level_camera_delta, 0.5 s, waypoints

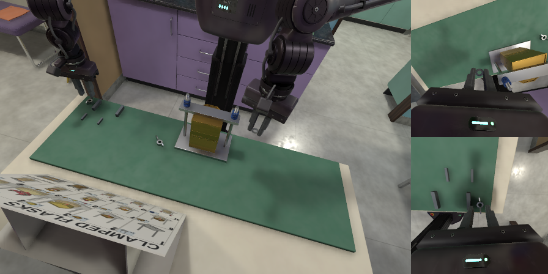R -359 543 601, 0 100 0, -99 0 12, 27. L 185 406 371, 0 100 -1, -83 1 56, 18. Base. Camera 1466, 10 77 63, 99 -12 0

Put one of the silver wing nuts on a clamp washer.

R500500500 L454452563501500500490 B500500500
